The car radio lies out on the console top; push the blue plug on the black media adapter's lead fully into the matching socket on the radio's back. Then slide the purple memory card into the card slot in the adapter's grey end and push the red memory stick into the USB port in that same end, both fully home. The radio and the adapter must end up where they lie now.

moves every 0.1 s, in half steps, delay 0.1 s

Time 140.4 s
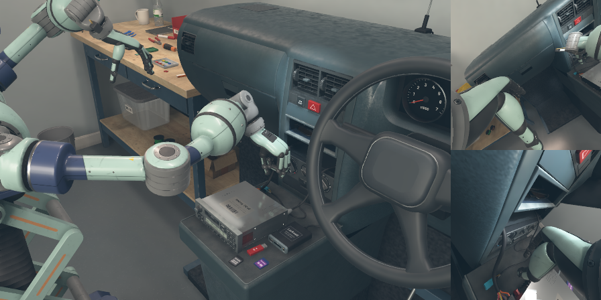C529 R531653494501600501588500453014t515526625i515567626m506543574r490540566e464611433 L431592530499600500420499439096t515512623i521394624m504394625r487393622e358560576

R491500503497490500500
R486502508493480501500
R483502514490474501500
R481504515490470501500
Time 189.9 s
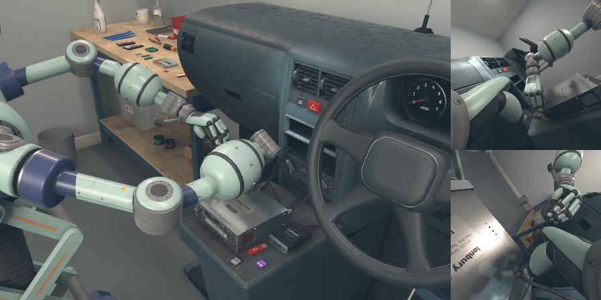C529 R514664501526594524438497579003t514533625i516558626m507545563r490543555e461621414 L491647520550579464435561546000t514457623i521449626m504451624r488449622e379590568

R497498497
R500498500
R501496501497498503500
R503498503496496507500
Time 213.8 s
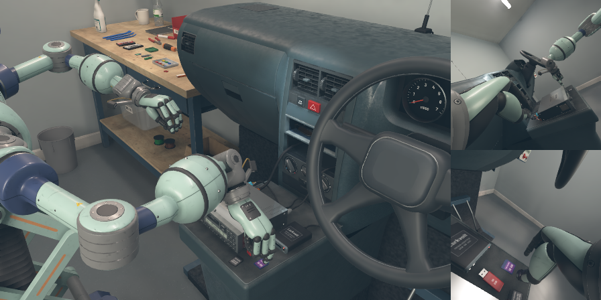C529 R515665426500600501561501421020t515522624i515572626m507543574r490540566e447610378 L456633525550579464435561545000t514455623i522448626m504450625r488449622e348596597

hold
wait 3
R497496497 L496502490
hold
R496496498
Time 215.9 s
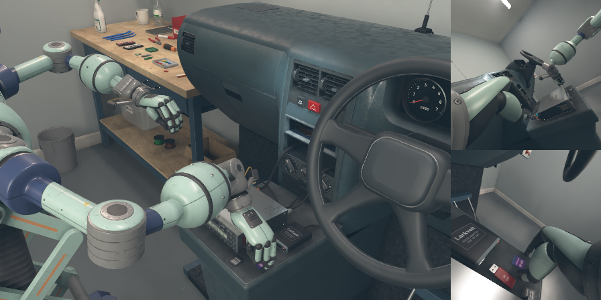C529 R516672429499600501561501420018t515524624i515570625m506543574r490540566e449612381 L456634525550579464435561545000t514455623i522448626m504450625r488449622e348596597

R497506497
R499506499
R497506500
R497498500
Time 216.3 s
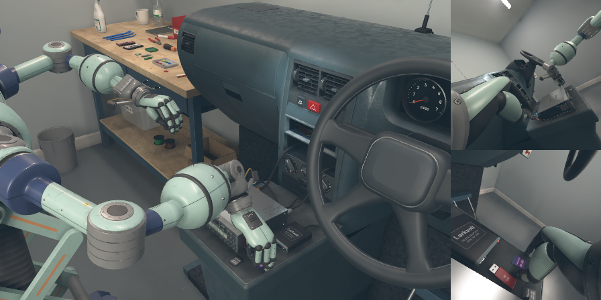C529 R516673429500600500560501420018t515524624i515570625m506543574r490540566e449612382 L456633525550579464435561545000t514455623i522448626m504450625r488449622e348596597

hold
hold
hold
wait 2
Rt500503500i500497500
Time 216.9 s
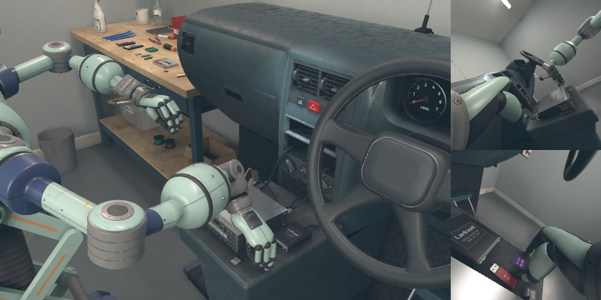C529 R516673429499600501561501420018t515524624i515570625m506543574r490540566e449612382 L456633525550579464435561545000t514455623i522448626m504450625r488449622e348596597

Rt500505500i500495500
Ri500495500
Rt500504500i500494500
Rt500504500i500494500
Rt500504500i501494500
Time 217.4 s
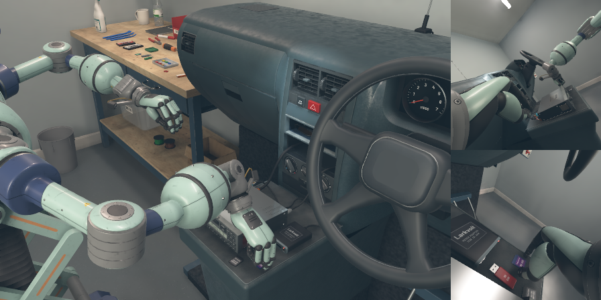C529 R516672429499600500561501420010t515529624i515565626m506543574r490540566e449612382 L456633525550579464435561545000t514455623i522448626m504450625r488449622e348596597

Rt500504500i501493500
Rt500504500i501493500
Rt500504500i501493499
Rt500504500i501492499m501500500
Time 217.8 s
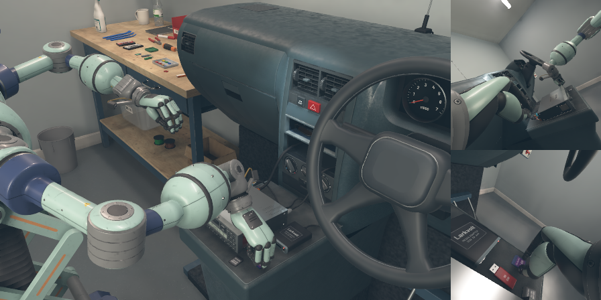C529 R516672429499600500561501420002t515534624i516558626m506543574r490540566e449612382 L456633525550579464435561545000t514455623i522448626m504450625r488449622e348596597

Rt500502499i500496499
Rt500505498i501493498m500500498r500500498
Rt500506498i501493497m500500497r500500497
R497502497i501492497m500500497
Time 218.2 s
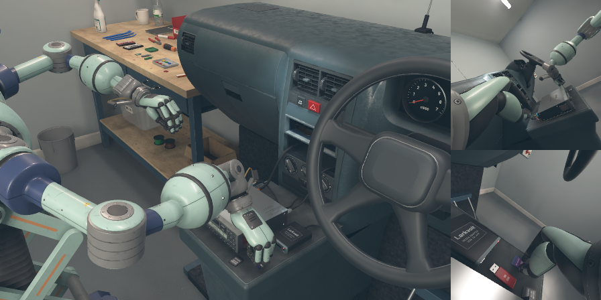C529 R516672429499600501561501420000t515535624i516555626m506543573r490540565e449612382 L456633525550579464435561545000t514455623i522448626m504450625r488449622e348596597

Rt500507498m500500497r500500497
R497502500t501505498i501495498m500500497r500500497
Rm500500497
Rm500500497r500501497
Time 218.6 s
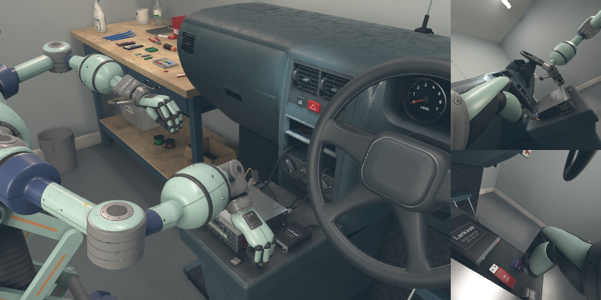C529 R516672429499600501560501420000t515539623i517551624m506543569r490540561e449612382 L456633525550579464435561545000t514455623i522448626m504450625r488449622e348596597

Rm500500497
Rt500502500m500501498
Rr500501499
R497498500r500501500
R499494499t500498500i500502500m500500502r500500502
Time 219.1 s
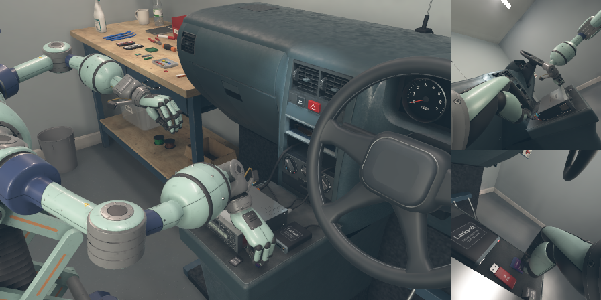C529 R516672429499600501561501420000t515539623i517551624m506544566r490542558e449612382 L456633525550579464435561545000t514455623i522448626m504450625r488449622e348596597

R497492500499500499500t500493501i499509501m500499505r500499505
R493492504495500494500t500491501i498512501m500501505r500498507
R490494507493500493500m500501504r500499505
R493496504m500500502
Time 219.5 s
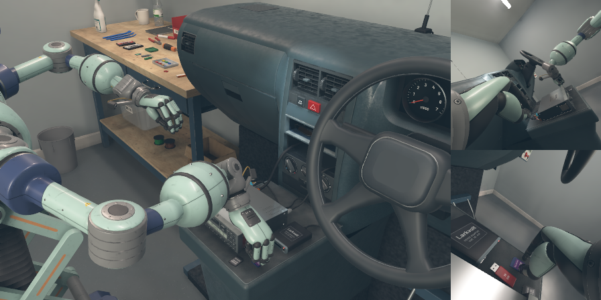C529 R515671430503600497561496420007t515531624i515561625m506545571r490540565e450612382 L456633525550579464435561545000t514455623i522448626m504450625r488449622e348596597

R497498500499500499500i500502500m500500502r500500501
Rm500499501
Rm500499501
Rm500499501
hold
R499500499
R499504499
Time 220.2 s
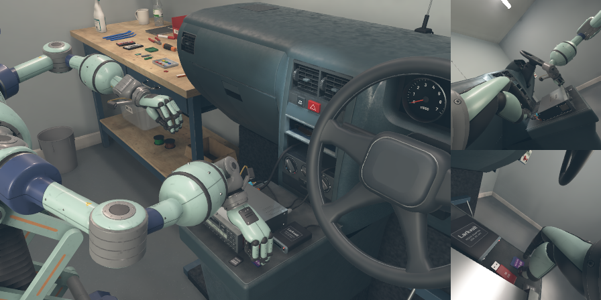C529 R515671430503600497561495421009t515529624i516563625m506544574r490540566e450613382 L456633525550579464435561545000t514455623i522448626m504450625r488449622e348596597

R496506498
R496504498
hold
hold
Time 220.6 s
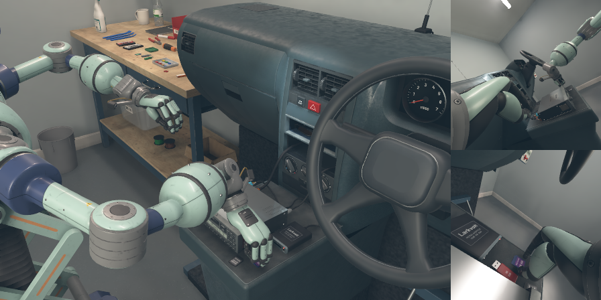C529 R515672430503600497561495421009t515529624i516563625m506544574r490540566e450613382 L456634525550579464435561545000t514455623i522448626m504450625r488449622e348596597

hold
R499500499
R499502499
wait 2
R497504497501500501500
hold
Rt500500501
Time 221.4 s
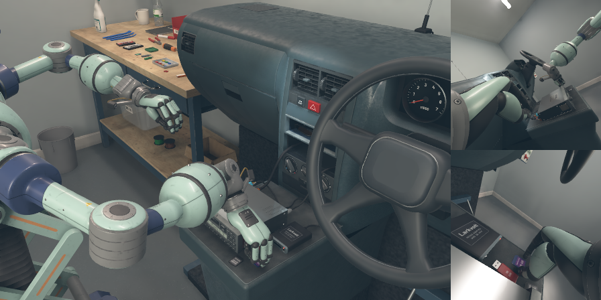C529 R515673430503600497561496421008t515530624i516563625m506544574r490540566e450613382 L456633525550579464435561545000t514455623i522448626m504450625r488449622e348596597

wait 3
Rt499499500
hold
Rt500503500
Rt500505500i500497501
Rt500506500
Rt500507499i500495500
R499506496t500508499i501493499
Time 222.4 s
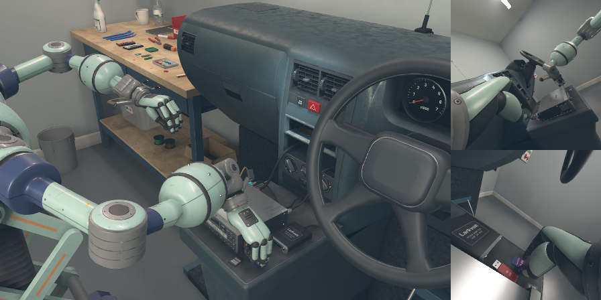C529 R515672431503600498561497421006t515532625i516561626m506544574r490540566e450613382 L456633525550579464435561545000t514455623i522448626m504450625r488449622e348596597

Ri501494500
Rt500507500i500499500
Rt500506500
Rt500504498i500495498
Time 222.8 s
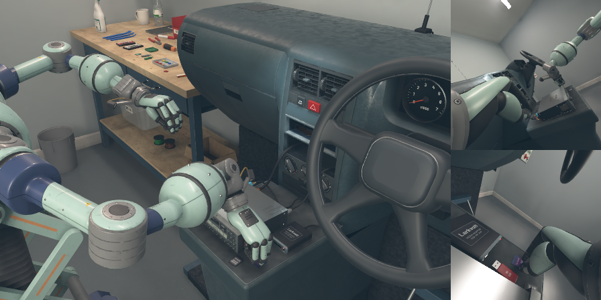C529 R515672430503600498561496421000t515536625i516557626m506544574r490540566e450613382 L456633525550579464435561545000t514455623i522448626m504450625r488449622e348596597

Rt501508496i502490497m500500497r500500498
Rr500500497
Rm500500497
Rm500500497r500500497
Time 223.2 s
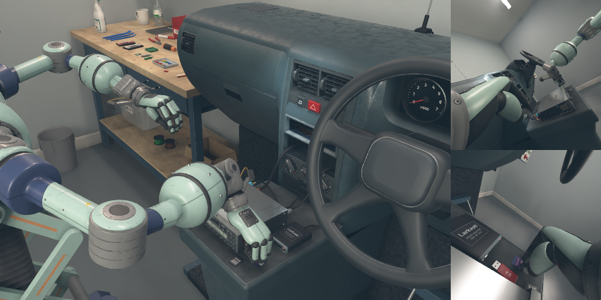C529 R515672430503600497560496420000t515536625i516556626m506544571r490540564e450613382 L456633525550579464435561545000t514455623i522448626m504450625r488449622e348596597

Rm500500497r500500497
hold
R499504499m500500497r500501498
R499498499
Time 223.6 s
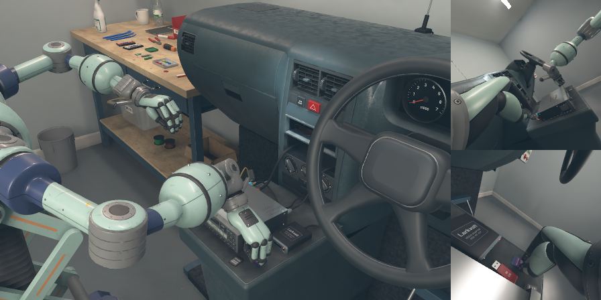C529 R515672430503600497560496420000t515536625i517556626m506544568r490540560e450613382 L456633525550579464435561545000t514455623i522448626m504450625r488449622e348596597

R499492499
R503486506501502501500m500500499r500501498
R507484513500504500500t500506498i500495498m500501498
R496498498500500500500t500497501i499502501m500500508r500499507
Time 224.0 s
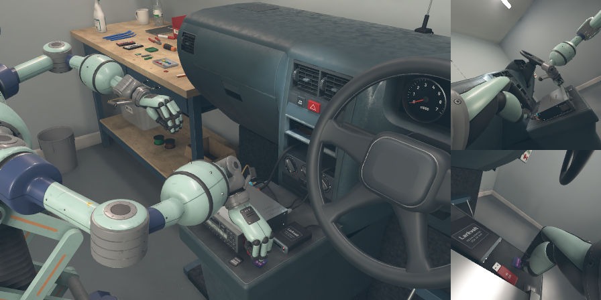C529 R516670432502600497559496420000t515541623i517552624m507544566r490542558e451613384 L456633525550579464435561545000t514455623i522448626m504450625r488449622e348596597

Rt500501501i500499501
hold
Rt500504501
Rt500502499i500496499
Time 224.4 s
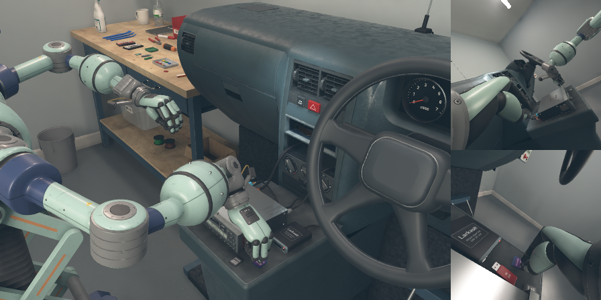C529 R515671430502600497560497420000t515540625i517552626m507544574r490540566e450613383 L456633524550579464435561545000t514455623i522448626m504450625r488449622e348596597

Rt501506498i501492498m500500499r500500499
R497498497503496494500t501504498i501495498
R497498494506492489500t501497500i500503500
R497498491509492486500t500491500i498512501m500500501r500500501
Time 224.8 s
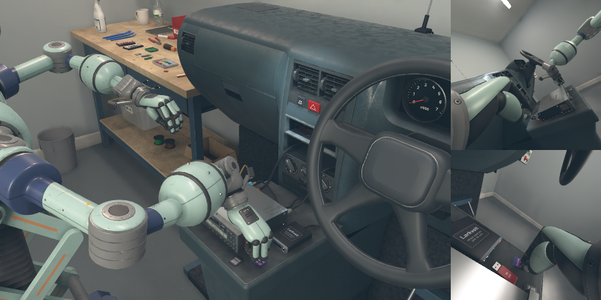C529 R516671430506600499562496422000t515540624i517552625m507544573r490540565e448612381 L456634525550579464435561545000t514455623i522448626m504450625r488449622e348596597

R497498494510494488500t500490500i498513500r500500501
R497500497506496492500i499509500
hold
R499502499
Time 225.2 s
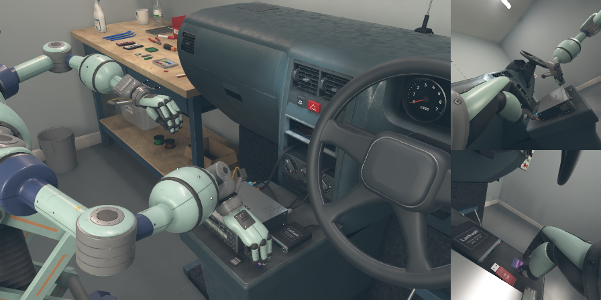C529 R516671430513599504564495424009t515530624i515563626m507544574r490540566e446612377 L456633525550579464435561545000t514455623i522448626m504450625r488449622e348596597

R499502499
R499504499
R499504499
R499504499
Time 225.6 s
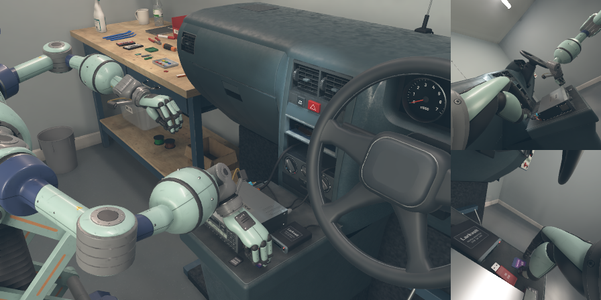C529 R516672430512599504564495424009t515530624i516563626m507544574r490540566e446612377 L456633525550579464435561545000t514455623i522448626m504450625r488449622e348596597

R497502500
R497502500
hold
hold
Rt500502500i500497500
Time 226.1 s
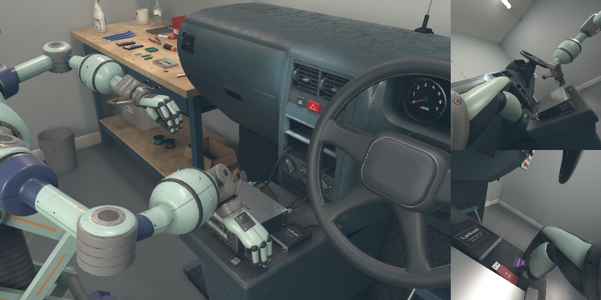C529 R516673430512599504564495424008t515530624i516563626m507544574r490540566e446612377 L456633525550579464435561545000t514455623i522448626m504450625r488449622e348596597

R497502497t500504500i500494500
hold
Rt500505500i501494500
Rt500505500i501494500
